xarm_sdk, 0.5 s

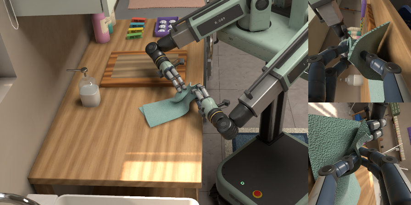R 474 -184 79, 20 94 -26, 31 19 93, 0, tips 0 -10 147, 12 5 147, -12 6 148. L 456 -119 76, -29 -96 -5, -3 7 -100, 12, tips 0 9 145, 12 -29 146, -12 -10 147. Camera 1302 800 1051, -45 -64 -62, -77 63 -9
right.set_servo_cartesian([474.0, -184.1, 78.8, 105.6, -14.7, 164.0])
right.set_gripper_position(0)
right.move_thumb(0.0, -10.3, 146.6)
right.move_index(11.5, 5.2, 147.1)
right.move_middle(-11.5, 5.5, 148.0)
left.set_servo_cartesian([455.9, -118.8, 76.4, -93.1, -2.9, 163.6])
left.set_gripper_position(79)
left.move_thumb(0.0, 9.2, 145.3)
left.move_index(11.5, -28.9, 146.3)
left.move_middle(-11.5, -10.5, 147.1)

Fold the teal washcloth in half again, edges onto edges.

right.set_servo_cartesian([472.7, -183.4, 99.0, 99.7, -13.4, 166.0])
right.move_thumb(0.0, 10.3, 136.4)
right.move_index(11.5, -10.0, 140.3)
right.move_middle(-11.5, -11.5, 140.0)
left.set_servo_cartesian([455.9, -118.7, 76.5, -93.1, -2.9, 163.6])
left.set_gripper_position(0)
left.move_thumb(0.0, 1.4, 141.8)
left.move_index(11.5, -30.7, 146.2)
left.move_middle(-11.5, -3.2, 144.3)
